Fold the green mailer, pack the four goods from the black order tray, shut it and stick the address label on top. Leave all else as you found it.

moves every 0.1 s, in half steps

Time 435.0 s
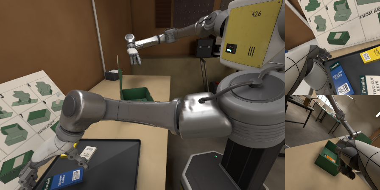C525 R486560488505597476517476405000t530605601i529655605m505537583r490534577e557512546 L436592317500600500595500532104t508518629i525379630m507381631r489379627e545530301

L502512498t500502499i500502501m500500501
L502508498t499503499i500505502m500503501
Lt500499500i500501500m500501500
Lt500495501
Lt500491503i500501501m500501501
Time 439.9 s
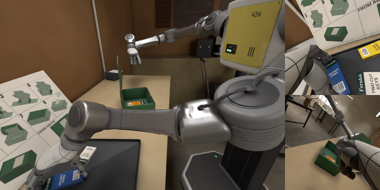C525 R486560488505597476517476405000t530605601i529655605m505537583r490534577e557513546 L436598317498600499595502532104t509511632i525389635m507388635r489392631e546533302

L504484499t500491503
L502482498t500491502
L502482500t500492502m500502500
L502488500t500492502
L502494498t500492502i500503501
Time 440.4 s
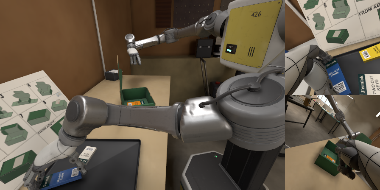C525 R486559488505597476517476405000t530605601i529655605m505537583r490534577e557512546 L436594317498600500595502532104t509510633i525388635m507387635r489392631e546532301

Lt500492502
Lt500492502
L504496499t499492502
L516496502t499492502
L528496502t499492502
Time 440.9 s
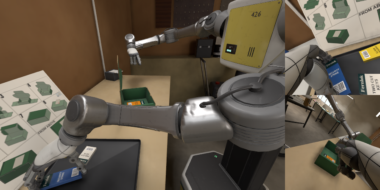C525 R486560488505597476517476405000t530605601i529655605m505537583r490534577e557512546 L437594318498600499595502532104t509510633i525388635m507387635r489392631e547532300

L541496501t499492502
L551496503t499492502
L554496506500502500500t499492502
L554498508500506500500t499492502
L553498512500512500500t499493502i500503501e528500467
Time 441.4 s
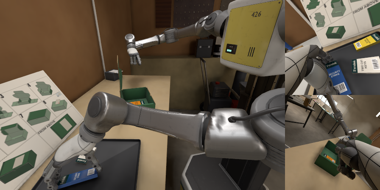C525 R486559488505597476517476405000t530605601i529655605m505537583r490534577e557512546 L449593319497600499595503530100t509506634i525391636m507388635r489392631e555535290

L550498515502520498500t500495501i500503501m500502501r500501500
L547500517502524498500t499497501m500502501r500502500
L493498494500494500500t500503498i500498499m500503500r500503500
Lt500502499i500499499m500504500r500506500
L486498497500494500500t500501499i500499499m500504500r500506500
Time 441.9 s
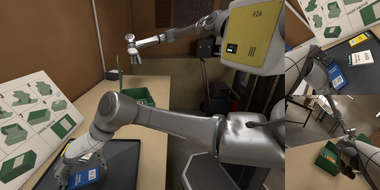C525 R487559487505597476517476405000t530605601i529655605m505537583r490534577e557512546 L453593321497600499597503526094t510503635i525394637m507392635r489395631e558535287

Lt500497500m500505500r500506500
Lm500504500r500506500
Lm500505500r500506500
Lt500498500i501491498m500505500r500506500
Lm500505500r500505500
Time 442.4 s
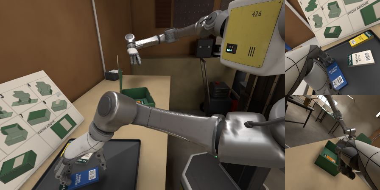C525 R486559488505597476517476405000t530605601i529655605m505537583r490534577e557512546 L453593320497600499596503526086t510500634i524395637m507400635r489406631e558535287

Lt500498500m500505500r500505500
Lt500498500i500496499m500505500r500505500
Lt500498499m500505500r500505500
Lm500505500r500505500
Lt500497500m500505500r500505500
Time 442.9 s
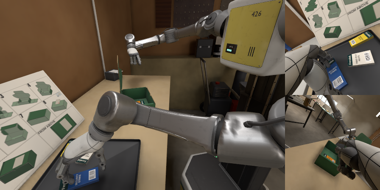C525 R486560488505597476517476405000t530605601i529655605m505537583r490534577e557512546 L453593321497600499596503526083t511497634i525388635m506407636r489413631e558535287

Lt501495500m500505500r500505500
Lt501495500m500505500r500505500
Lt501496500m500505500r500505500
Lt501495500m500505500r500505500
Lt501495500m500505500r500505500
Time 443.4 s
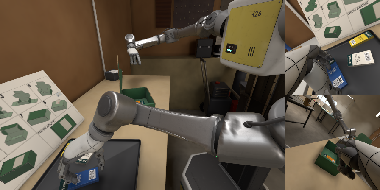C525 R486560488505597476517476405000t530605601i529655605m505537583r490534577e557512546 L453593321497600499596503526072t512490634i525388635m506416636r489422631e558535287

Lt501495500m500505500r500505500
Lt501496500m500505500r500504500
Lt501496500m500505500r500504500
Lt501496500m500506500r500504500
Lt501496500m500505500r500504500
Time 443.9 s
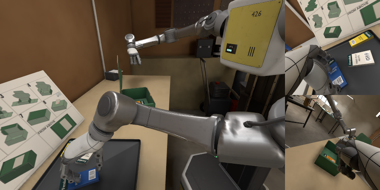C525 R486560488505597476517476405000t530605601i529655605m505537583r490534577e557512546 L453593321497600499596503526061t513483634i525388635m506424636r489429631e558535287

Lt501497500m500506500r500504500
Lt501497500m500506500r500504500
Lt500497500m500506500r500504500
Lt500497501m500506500r500505500
Lt500497501m500506500r500505500
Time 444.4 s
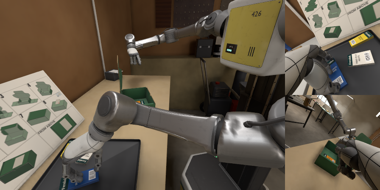C525 R486560488505597476517476405000t530605601i529655605m505537583r490534577e557512546 L453593321497600499596503526051t514478634i525388635m506434636r489436631e558535287

Lt501496500m500506500r500505500
Lt501494500m500506500r500505500
Lt501495500m500506500r500505500
Lt501495500m500506500
Lt501495500
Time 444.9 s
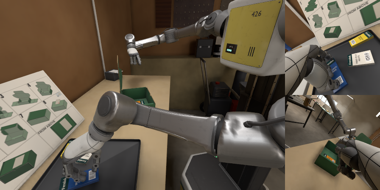C525 R486560488505597476517476405000t530605601i529655605m505537583r490534577e557512546 L453593321497600499596503526039t515471634i525388635m506443636r489444631e558535287

Lt501495500
Lt500499500i499500500m500501499
Lt498510502i497500500m499508490r500505496
Lt496523502i494500499m499514471r500517479
Lt494535499i493500499m500508455r500518457
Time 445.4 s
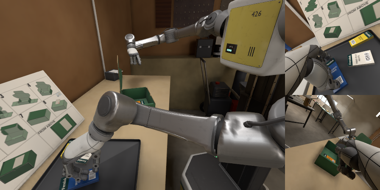C525 R486560488505597476517476405000t530605601i529655605m505537583r490534577e557512546 L453593321497600499596503526040t514478636i521389635m505456621r489453623e558535287

Lt496528497m501498460r500505451
Lt497518497r501496468
Lt499509498
Lm500499498r500498496
Lt500501500i500497499r499498497
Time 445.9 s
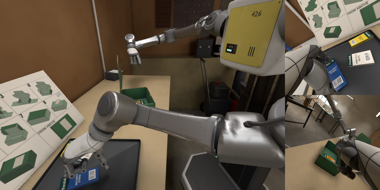C525 R486560488505597476517476405000t530605601i529655605m505537583r490534577e557512546 L453593321497600499596503526070t509509633i517393636m506453581r489457573e558535287

L502498502500504500500t501494501i500501500
L498494510500508500500t501490501i499504500
L492492517500512498500t502489500i500506499
L489490520500516498500t502491499i500504498
L488488524500520498500t502491497i500503498
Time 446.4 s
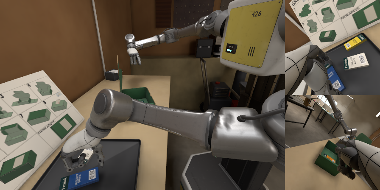C525 R486560488505597476517476405000t530605601i529655605m505537583r490534577e557512546 L451592324498600499598502517053t511497634i517402636m506453581r489456571e556533288

L490486526502522498500t502491495i500504499
L490490528502522498500t502490492i499507496
L489494530500522498500i500510493
L491500533500522500500t501496495i500510490e477486519
L490504535500522500500t501498497i500504495
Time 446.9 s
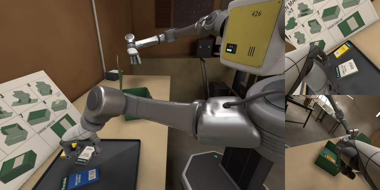C525 R486560488505597476517476405000t530605601i529655605m505537583r490534577e557512546 L447591333500600500600500494032t514483624i516416626m506453581r489456571e552530291

L491502533502522500500t501498498i500504496
L491502529502520500500t500499500i500501500
L493500521500514500500t499499503i500504499m500500498r500500499
L497498516500510500500t500501501i500501499m500500499r501500500
L500500508t500500499i500499500
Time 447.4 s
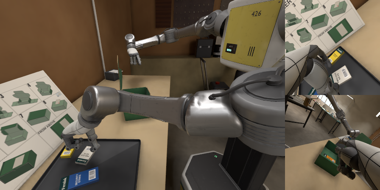C525 R486560488505597476517476405000t530605601i529655605m505537583r490534577e557512546 L444592340500600500598500480030t514482625i516419624m506453580r489456571e548528295

L502500502t500497499i500501500m500500499r500500499
Lt500499498i500500499m500500501r499500500
Lt500499500i500501500
L502498498500502500500t500500499i500499500r500500501
L502500498t500500499
L502506498i500499499
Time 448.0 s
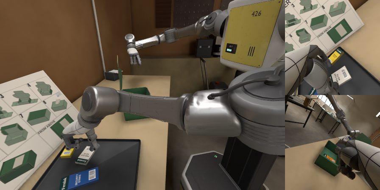C525 R486560488505597476517476405000t530605601i529655605m505537583r490534577e557512546 L444592340500600500598500479028t515480623i516418624m506453580r489456571e547528296

L502512498
L502516498
L502518498
L502520498
L502516498
